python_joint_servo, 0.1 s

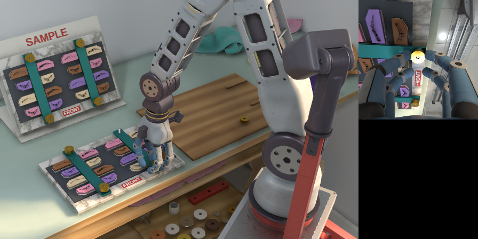R joints -1 19 139 10 21 -168, 653 21 46, 3 6 -100, -94 35 0, 22, tips 19 -19 147, 18 19 147, -18 15 147, -18 -16 146. Torso joints 383. Base. Camera 94 1056 1051, 34 -73 -59, -89 -46 5
arm.servo_j([-0.014, 0.333, 2.425, 0.178, 0.361, -2.934])
arm.gripper.move(0.022)
arm.move_thumb(0.019, -0.019, 0.147)
arm.move_index(0.018, 0.019, 0.147)
arm.move_middle(-0.018, 0.015, 0.147)
arm.move_ring(-0.018, -0.016, 0.146)
torso.move(0.383)
base.move(0.000, 0.000, 0.000)

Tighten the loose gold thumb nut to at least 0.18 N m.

arm.servo_j([-0.015, 0.334, 2.423, 0.177, 0.361, -2.914])
arm.gripper.move(0.005)
arm.move_thumb(0.019, -0.009, 0.143)
arm.move_index(0.018, 0.006, 0.142)
arm.move_middle(-0.018, 0.004, 0.142)
arm.move_ring(-0.018, -0.005, 0.141)
